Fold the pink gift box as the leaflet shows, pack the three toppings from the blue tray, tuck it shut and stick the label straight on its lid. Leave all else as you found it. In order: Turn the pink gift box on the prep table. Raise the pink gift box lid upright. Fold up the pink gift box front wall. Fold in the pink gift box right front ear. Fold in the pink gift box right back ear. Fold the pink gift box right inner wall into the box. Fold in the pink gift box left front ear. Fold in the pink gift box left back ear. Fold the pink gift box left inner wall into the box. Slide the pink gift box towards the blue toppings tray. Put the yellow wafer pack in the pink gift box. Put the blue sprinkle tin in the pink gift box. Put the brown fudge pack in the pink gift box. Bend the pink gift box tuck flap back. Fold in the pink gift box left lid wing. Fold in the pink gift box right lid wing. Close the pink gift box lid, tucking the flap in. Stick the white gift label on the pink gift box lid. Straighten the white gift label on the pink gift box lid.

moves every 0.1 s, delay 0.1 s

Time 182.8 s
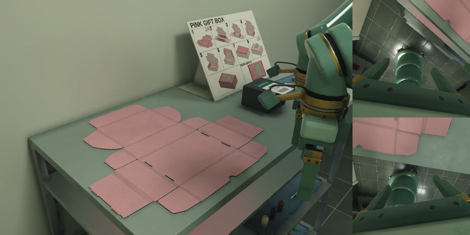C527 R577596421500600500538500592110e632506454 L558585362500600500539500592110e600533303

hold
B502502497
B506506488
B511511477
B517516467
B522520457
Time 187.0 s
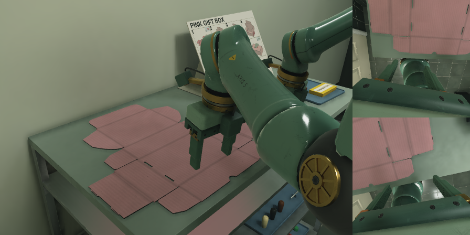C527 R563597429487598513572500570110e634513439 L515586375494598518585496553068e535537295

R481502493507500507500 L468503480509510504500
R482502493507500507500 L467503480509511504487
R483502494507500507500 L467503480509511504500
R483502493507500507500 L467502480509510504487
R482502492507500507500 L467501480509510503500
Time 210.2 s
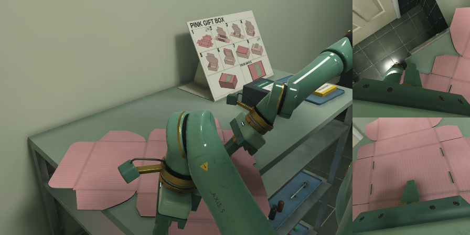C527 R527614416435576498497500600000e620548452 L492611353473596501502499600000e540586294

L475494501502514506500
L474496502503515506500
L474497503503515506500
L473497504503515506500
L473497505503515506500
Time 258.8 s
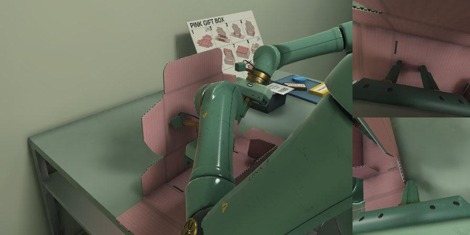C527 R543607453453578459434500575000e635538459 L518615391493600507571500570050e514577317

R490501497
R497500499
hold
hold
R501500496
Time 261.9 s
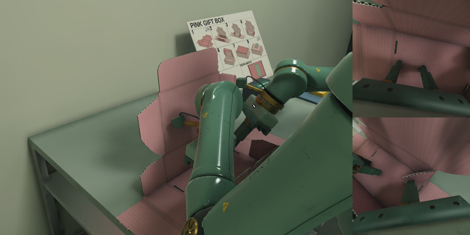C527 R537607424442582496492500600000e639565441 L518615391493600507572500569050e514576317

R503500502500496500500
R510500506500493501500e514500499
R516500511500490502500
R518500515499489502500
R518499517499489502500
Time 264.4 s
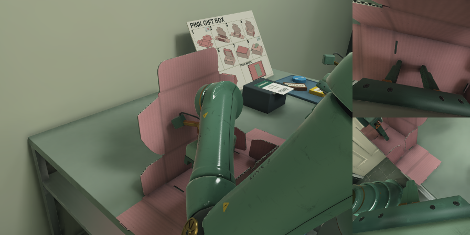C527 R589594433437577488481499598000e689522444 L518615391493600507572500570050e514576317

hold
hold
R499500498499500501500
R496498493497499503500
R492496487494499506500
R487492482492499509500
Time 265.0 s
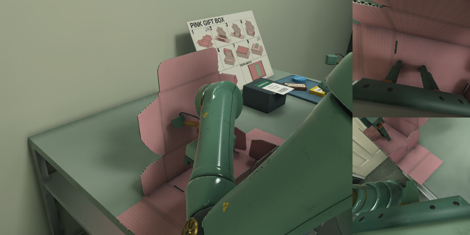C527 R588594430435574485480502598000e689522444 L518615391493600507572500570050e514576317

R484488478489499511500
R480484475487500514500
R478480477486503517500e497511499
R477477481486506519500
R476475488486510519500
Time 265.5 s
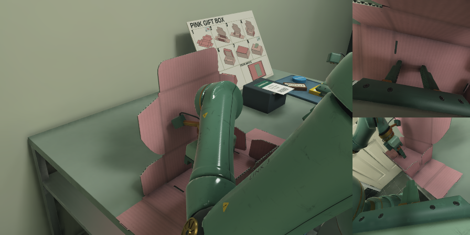C527 R578585419418550473479518596000e688528443 L518615391493600507572500570050e514576317

R478477495486514518500e496517498
R480480504487518516500
R483488514489521512500e494517497
R488497518490523507500
R495509521492525501500e493518496
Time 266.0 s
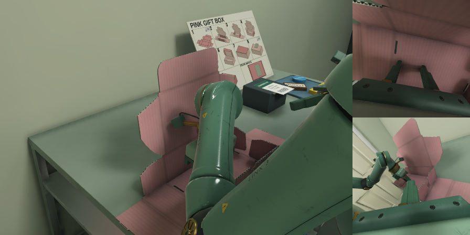C527 R569576419403521490498535594000e686536441 L518615391493600507572500570050e514576317

R502522522493525495500
R508530519495523490500e493517496
R513536512496520485500
R517539506497517482500e492515497
R520539500498513480500
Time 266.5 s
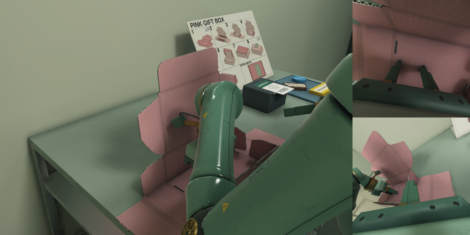C527 R570588429410533528541542581000e683545439 L518615391493600507572500570050e514577317

R520536495498509480500e492511497
R520532492498506481500
R518526492499504483500
R515520492499502486500e495507500
R511513494499501490500
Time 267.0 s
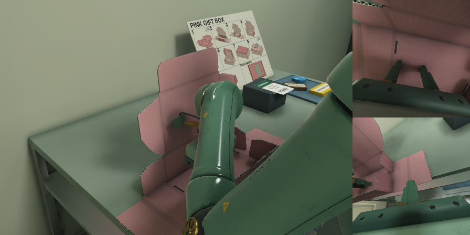C527 R581606427432561540565526571000e680551437 L518615391493600507572500570050e514576317

R505507497499500495500
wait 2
R500500500
hold
R500501500
R499506500501500500500
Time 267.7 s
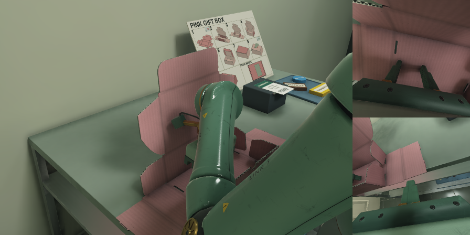C527 R584610425438568539567521571000e679552437 L518615391493600507572500570050e514576317

R497511500502500500500
R496516501503501500500
R495518502504501500500
R494517503504501500500
R492513503504500500500
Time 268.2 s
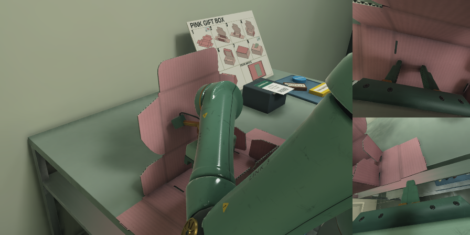C527 R582617425438565544568517571000e677557434 L518615391493600507572500570050e514576317

R491507505503500500500
R491503506502500500500
R492501506e492502503
R493500506
R496500504
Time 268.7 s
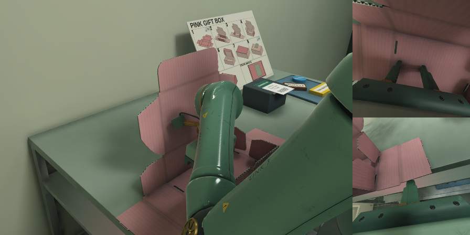C527 R578620428438564546568514572000e673561433 L518615391493600507572500570050e514576317

hold
hold
R501495501
R501490501499500501500
R501486502496500503500
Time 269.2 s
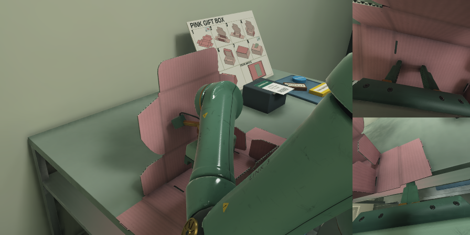C527 R578619429438564546568514572000e672560434 L518615391493600507572500570050e514576317

R500483502494500504500
R499482505490500504500
R498483507487499505500
R496486509485498505500
R493488509484497505500
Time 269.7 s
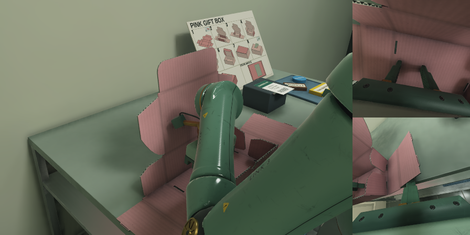C527 R578611431433566534566532568000e677552439 L518615391493600507571500570050e514576317

R491486508484496504500
R490484506484495503514
R488482502484494503508
R486482499484494503500
R486483498484493502507
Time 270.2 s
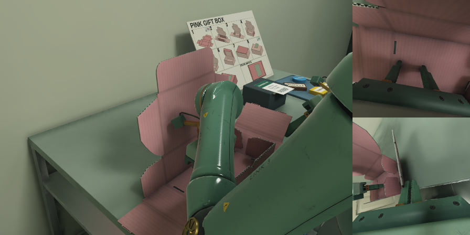C527 R573603433427568508557555561006e678539446 L518615392493600507571500571050e514576317

R486484498485492502514
R486486497485492502500
R486487496485492503510e483481516
R487489495487493503500 L501508496498502500500
R489494497490494501500 L501508497
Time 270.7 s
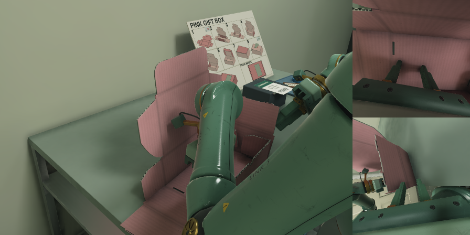C527 R566596431425563479547572551029e672530453 L518615392493600507571500570049e514577317

R490497498491494501511
R489497498490493501500
R486497496489492501511
R484497491489491501500
R484497489490492501505
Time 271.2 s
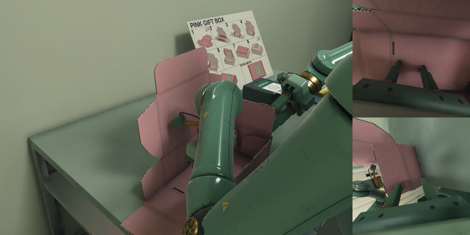C527 R560594429429556458540582542050e664529457 L518615392493600507571500570049e514577318

R486497490493493501500
R489498491495495501500
R492499494497497500500
R496500497
hold
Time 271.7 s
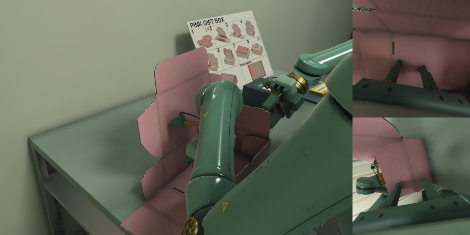C527 R554593425433550445535586537055e657535458 L518615392493600507571500570049e514577318

hold
R500500500500500500504
R499500499500498500500
R498500498500496499500
R497499496501494499500
R495500494502493498500
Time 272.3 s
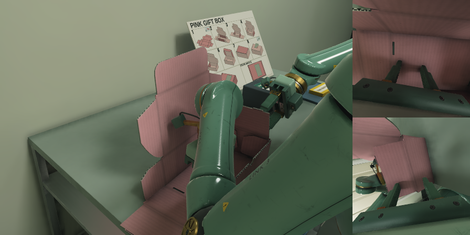C527 R554593424436551443534586538059e655536458 L518615392493600507571500570049e514577318

R493501492504493497500
R491502491505495496500
R491504491506497495503
R492506492507499494504
R493508493508500493500
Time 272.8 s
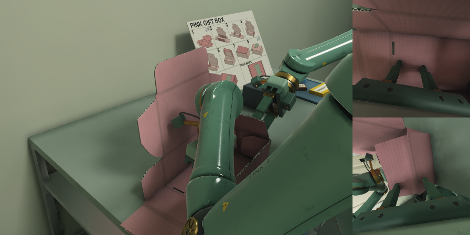C527 R551594421444558441534581547062e647534460 L518615392493600507571500570049e514577318

R494508495509500493497
R495508498509500493500
R496508499508499493500e479486503
R496508499507499493500
R497508499507500494500
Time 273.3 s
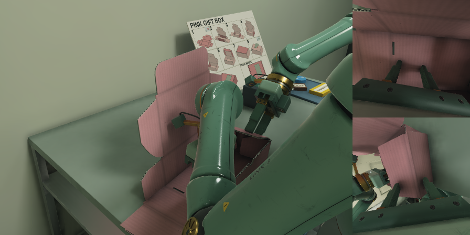C527 R548598418453573450543568559060e637527463 L518615392493600507571500570049e514576318

R498508499506500496500
R498505500504500497503
R498503500
hold
R499501500501500500495
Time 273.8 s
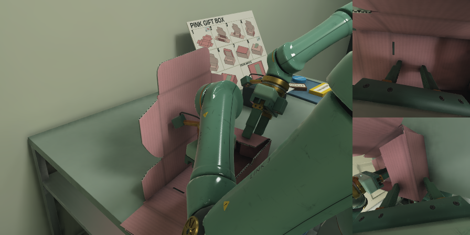C527 R547600418459580457548559565063e631524463 L518615392493600507571500570049e514576318

hold
hold
hold
hold
R499502500502501499500
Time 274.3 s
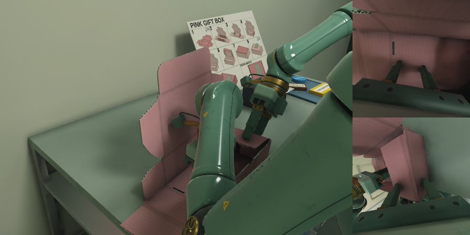C527 R547600418459581458548559565059e631524463 L518615392493600507571500570049e514576318

R499503500503500497496
R499505500505500495500
R498506500507500495495
R498507500508500494500
R498508500508500493494
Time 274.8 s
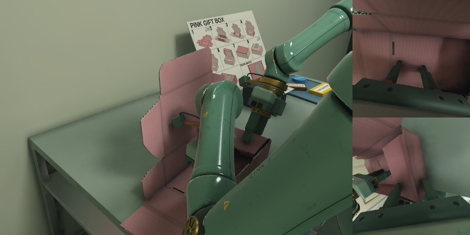C527 R547602419465587465552549570053e626521463 L518615392493600507571500570049e514576318

R498508500509500493500
R497509500509500494494
R498508501508500494500
R497509501508500494492e477494494
R498508501509500494500
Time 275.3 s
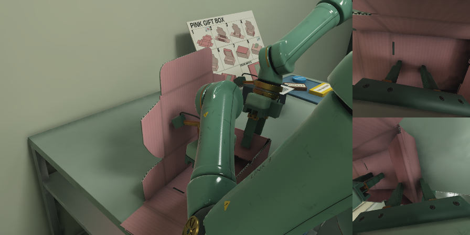C527 R548605420479596481557528577038e614516461 L518615392493600507571500570049e514576318

R498507500508500494493
R498507501508500494500
R498507501508499494492
R499506501508500494500
R498506500507500495495
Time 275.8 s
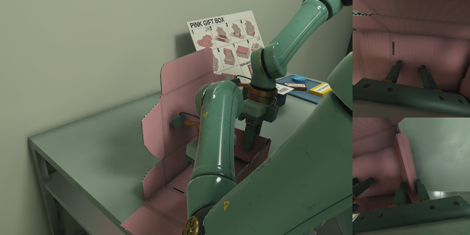C527 R548607421490599496559509580027e605513457 L518615392493600507571500570049e514576318

R498506501505500497500
R498505501503500498500
hold
hold
hold
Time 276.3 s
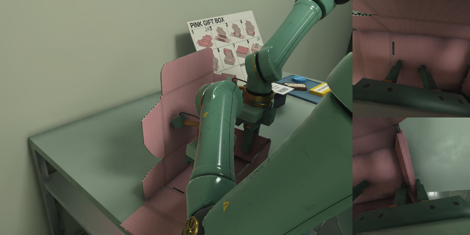C527 R548608422496600503560500580024e598512454 L518615392493600507571500570049e514576318

R499503501500500500490
R500504502500500500490
R499504500499500501492
R499504500499500501492
R499504500500500500493
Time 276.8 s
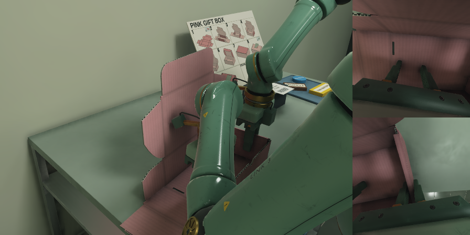C527 R549608423496600503560500580013e599512455 L518615392493600507571500570049e514576318

R499505500500500500493
R498505500500500500494
hold
R498505499
hold
hold
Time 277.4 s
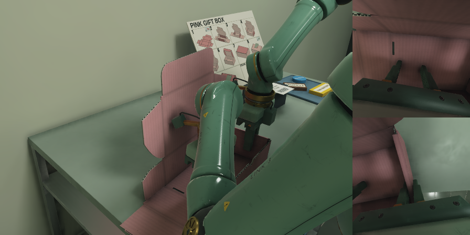C527 R549608423496600503560500580011e600512455 L518615392493600507571500570049e514576317

hold
hold
hold
hold
R498503499
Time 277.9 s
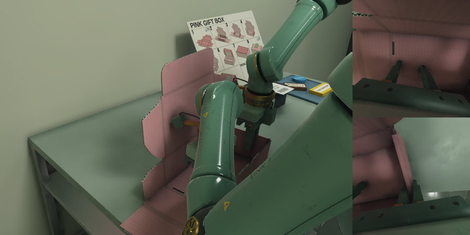C527 R549608423496600503560500580010e600512455 L518615392493600507571500570049e514576317

R499502500500500500495
R499501501
R500501501
hold
hold
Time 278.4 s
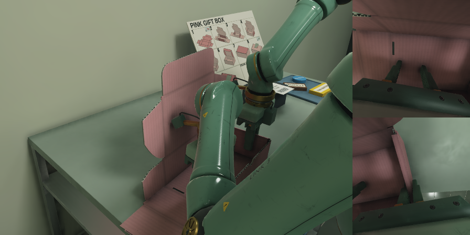C527 R549608423496600503560500580009e600512455 L518615392493600507571500570049e514576318

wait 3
R499501500500500500514
R497502500500500500517
R496505501
R495508502
R496510502
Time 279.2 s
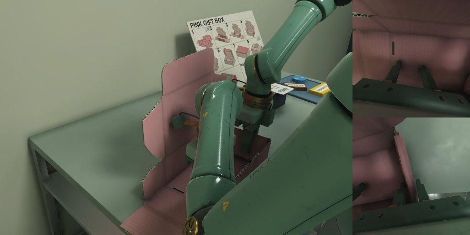C527 R548610423496600503560500580026e599513455 L518615392493600507571500570049e514576318

R497510503
R498507502
hold
hold
hold
R500500501500500500488
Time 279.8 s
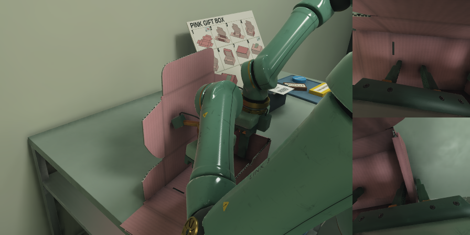C527 R547613424496600503560500580026e598516454 L518615392493600507571500570049e514576318

R500500501500500500474
R500500502
R499499500
hold
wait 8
R499500500500500500505
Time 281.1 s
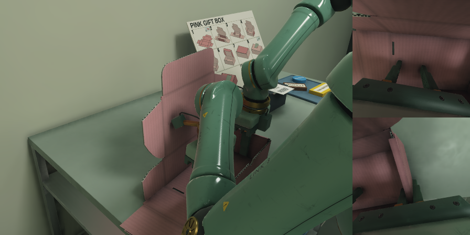C527 R547613424496600503560500580009e599516454 L518615391493600507572500570049e514576318

R499501500
R499502500
R499503500
R499504500
hold
R499506500
hold
R499507500
R499508500
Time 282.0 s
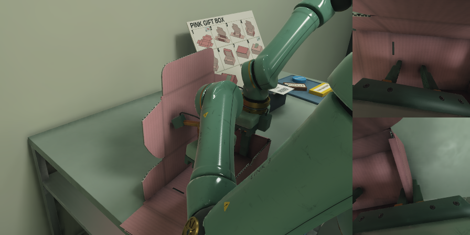C527 R547613424496600504560500580009e598516454 L518615391493600507572500570049e514576318

hold
hold
hold
R500508500
R500508501
R500509501499500500505
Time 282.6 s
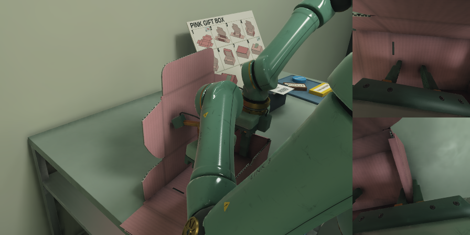C527 R547614425495600504560500580009e598516454 L518615391493600507572500570049e514576317

R500510501
R501510501
R501510501
hold
R501509500
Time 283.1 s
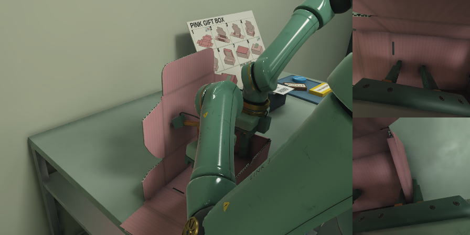C527 R547615425495600504560500580009e599517454 L518615391493600507572500570049e514576318

hold
hold
hold
R501507500500500499508
R501506500
R501505500
R501504500
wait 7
R500501500500500500514
R500497500501500501508
